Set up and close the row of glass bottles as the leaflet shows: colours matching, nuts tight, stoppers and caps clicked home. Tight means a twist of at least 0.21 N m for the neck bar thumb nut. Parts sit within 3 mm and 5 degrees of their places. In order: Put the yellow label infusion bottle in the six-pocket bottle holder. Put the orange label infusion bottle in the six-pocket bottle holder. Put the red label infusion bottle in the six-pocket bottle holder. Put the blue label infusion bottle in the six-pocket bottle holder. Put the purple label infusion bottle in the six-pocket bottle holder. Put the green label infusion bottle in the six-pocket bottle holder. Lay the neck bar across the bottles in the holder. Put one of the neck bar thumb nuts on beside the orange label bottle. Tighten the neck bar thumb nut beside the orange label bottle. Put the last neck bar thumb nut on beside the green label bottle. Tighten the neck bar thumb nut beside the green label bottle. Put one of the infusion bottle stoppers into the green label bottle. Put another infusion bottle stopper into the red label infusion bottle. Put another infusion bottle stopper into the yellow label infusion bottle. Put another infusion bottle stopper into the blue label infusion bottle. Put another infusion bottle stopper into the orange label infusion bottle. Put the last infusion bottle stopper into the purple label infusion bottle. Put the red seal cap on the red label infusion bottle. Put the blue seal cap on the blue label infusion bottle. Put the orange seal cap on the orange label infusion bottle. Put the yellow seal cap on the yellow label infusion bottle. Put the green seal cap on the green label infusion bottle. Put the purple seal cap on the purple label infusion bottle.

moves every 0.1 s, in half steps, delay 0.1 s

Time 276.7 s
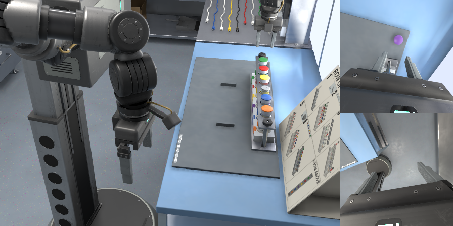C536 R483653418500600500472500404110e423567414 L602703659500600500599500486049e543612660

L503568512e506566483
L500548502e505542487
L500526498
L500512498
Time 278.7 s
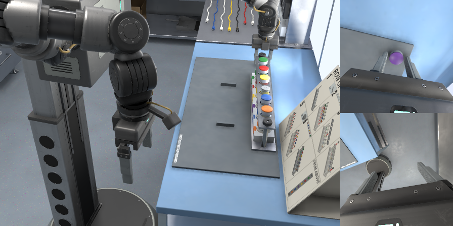C536 R483653418500600500472500404110e423567414 L603725663500600500599500486040e545631654

hold
L500498500
L500488500
L500472500
L500446500
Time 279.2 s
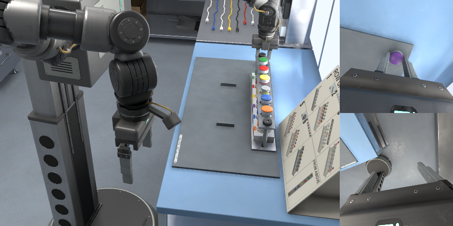C536 R484653418500600500472500404110e423567414 L603725663500600500599500486036e545631654

L500422496
L497404488
L493398473
L488408449
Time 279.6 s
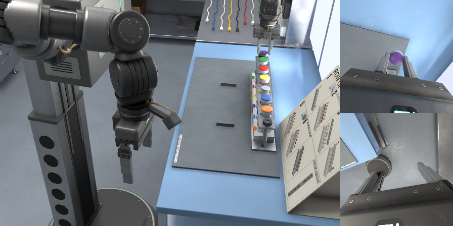C536 R484653418500600500472500404110e423567414 L603710662501600500599499486036e544620659

L486426427
L484442409e501452490
L483452399e504450479
L480462396e509462471
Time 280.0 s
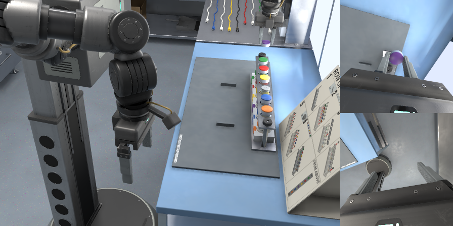C536 R483653418500600500472500404110e423567415 L600693648501600500599499486036e543608661

L480470394e510466465
L480478392e513470456
L480484392e515480452
L480488392e516480444
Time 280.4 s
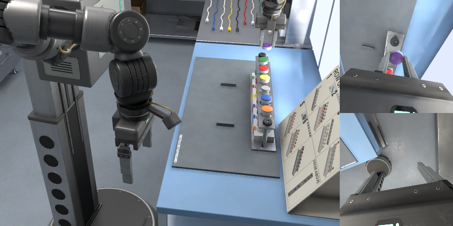C536 R483653418500600500472500404110e423567415 L597687629501600500599499486036e545600654

L480492392e517482436
L479496390e517490434
L480498392e516500432
L480504392e514504428
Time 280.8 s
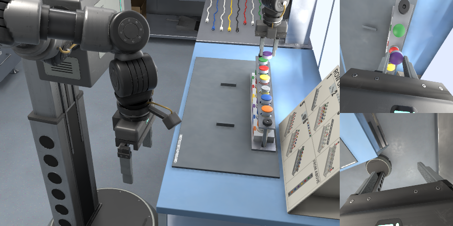C536 R484653418500600500472500404110e423567415 L592684603500600501599500486036e548597641

L482508393e512508424
L482514395e509510422
L483520401498500500500
L486528427
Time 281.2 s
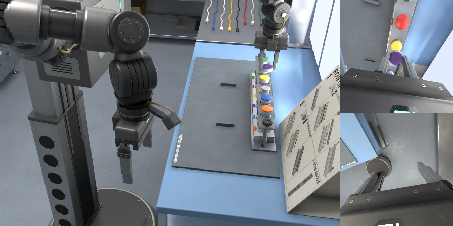C536 R484653418500600500472500404110e423567415 L588686580500600500599500486036e551598625

L491532455
L496526480
L500518496
L500510502
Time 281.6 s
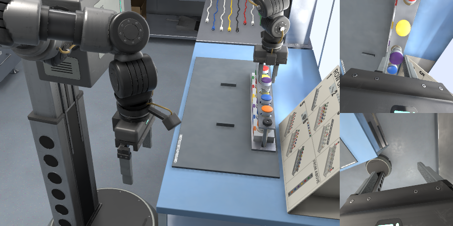C536 R483653417500600500472500404110e423567414 L586691569500600500599500486036e551603616

hold
L500500500
hold
hold
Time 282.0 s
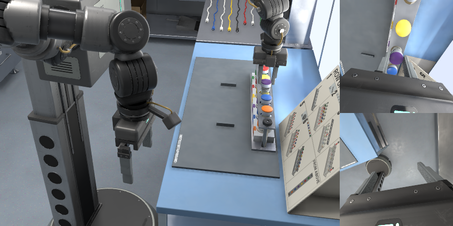C536 R483653418500600500472500404110e423567414 L586693569500600500599500486036e552604616

hold
L500508502
L500514502
L502516500
L502512500
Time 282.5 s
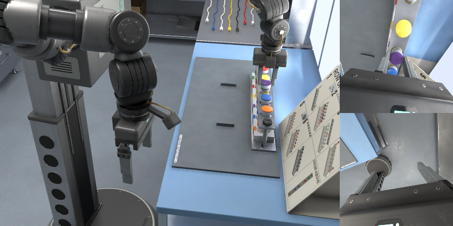C536 R483653418500600500472500404110e423567414 L586695569500600500599500486036e552605616

L500512500
L498514500
L498514500
L500514500
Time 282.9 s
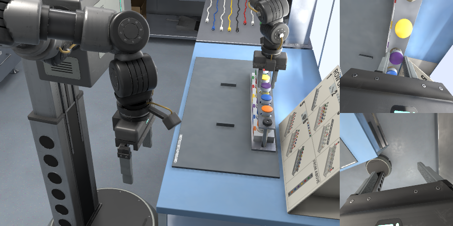C536 R483653418500600500472500404110e423567414 L586698569500600500599500486036e552607615

L500512500
L500512500
L500512500
hold
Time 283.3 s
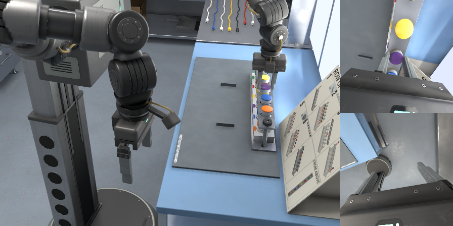C536 R483652418500600500472500404110e423567414 L586699569501600500599499486036e552608615

hold
L500504500
L500496500
L500492500
L500490500
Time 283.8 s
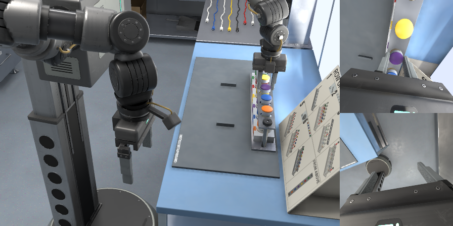C536 R484653418500600500472500404110e423567414 L586699569500600500599500486036e552608615

hold
hold
hold
hold
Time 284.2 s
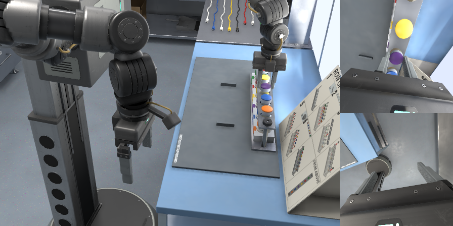C536 R483653418500600500472500404110e423567414 L586698569500600500599500486036e552607615

L500502500
L500506500
L500506500
hold
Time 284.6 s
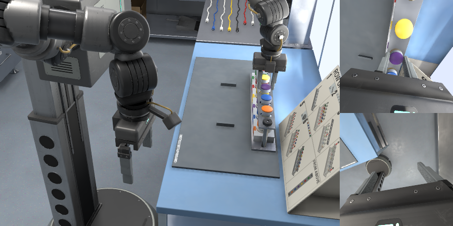C536 R484653418500600500472500404110e423567414 L586699569500600500599500486036e552608615

hold
L500500500500500500539
hold
hold
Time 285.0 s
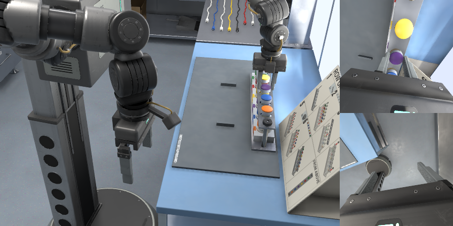C536 R483653418500600500472500404110e423567414 L586699569500600500599500486042e552608615

hold
hold
hold
L498494500
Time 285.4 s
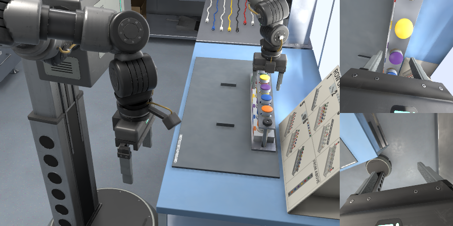C536 R483653418500600500472500404110e423567414 L586699569500600500599500486075e552608615

L498480500
L498456500
L492428499e492448505
L472414499e485422514
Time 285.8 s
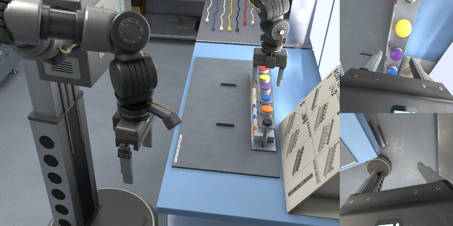C536 R484653418500600500472500404110e423567414 L586695569500600500599500486075e552605616

L443414498e483420524
L423428497e479426529
L413444498e481440528
L423464499e486462522
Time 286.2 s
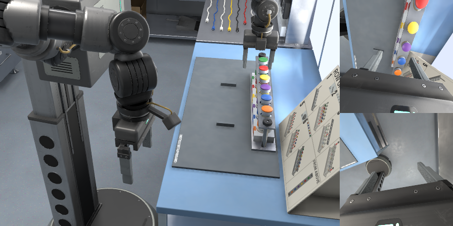C536 R483653418500600500472500404110e423567415 L573676568501600500599499486075e548589620

L447478498
L472490499
hold
hold
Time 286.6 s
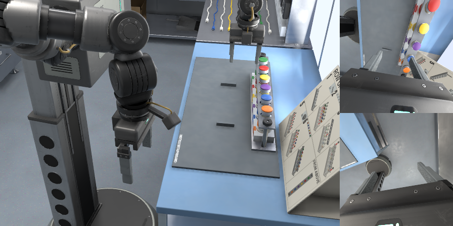C536 R483653418500600500472500404110e423567415 L563672568501600500599499486075e546583624

hold
hold
hold
hold
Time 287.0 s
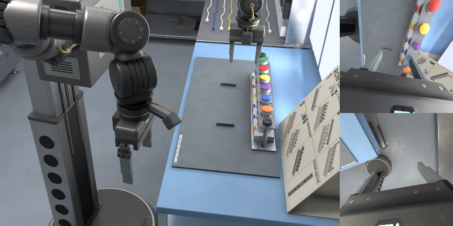C536 R483653418500600500472500404110e423567415 L563672568500600500599500486075e546583624

hold
hold
hold
hold
